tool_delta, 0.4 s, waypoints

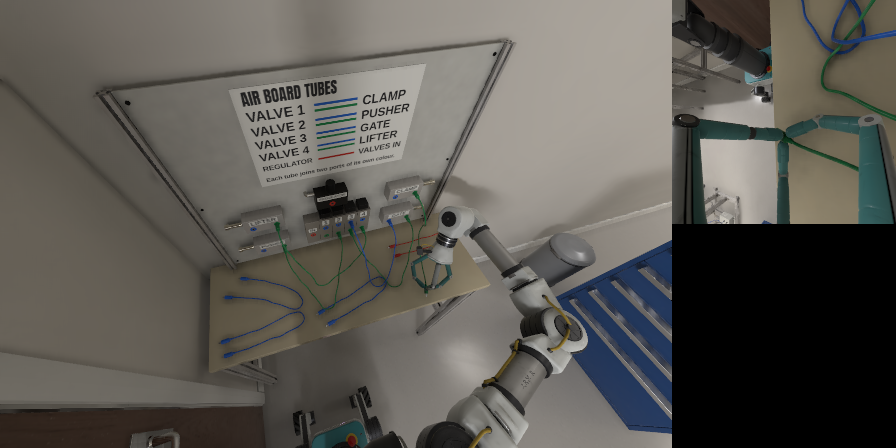R 304 840 313, -21 84 -50, 30 54 78, 8, tips 0 -8 165, 10 4 166, -11 5 167. Base. Head -16 53. Camera 862, 0 80 59, 100 0 0

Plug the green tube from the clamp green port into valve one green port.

R507464460500527520492t500501499i494499497m506497497 B500500500 E500500
